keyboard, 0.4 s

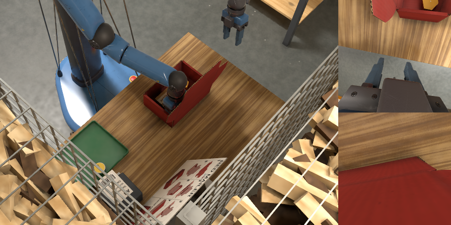R 87 1706 949, 0 100 0, -69 0 -73, 56. L 310 1534 1189, 3 96 -27, -71 21 68, 50. Base. Camera 2503, 3 87 48, 100 -4 0

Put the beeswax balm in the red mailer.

R> a6 r81 s5 z5
